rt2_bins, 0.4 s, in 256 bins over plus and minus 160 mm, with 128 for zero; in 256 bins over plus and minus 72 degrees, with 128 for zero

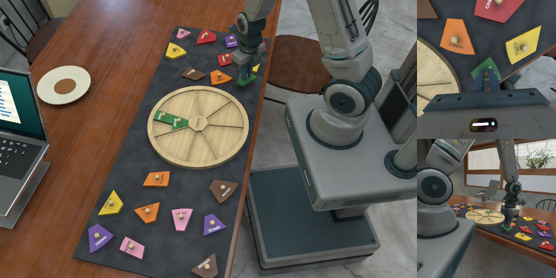R 261 -301 781, 0 0 -100, -84 -55 0, 11. Base. Camera 499 556 1661, -7 -56 -82, -99 13 -1

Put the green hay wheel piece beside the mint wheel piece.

0 168 149 151 128 128 163 255 128 128 128
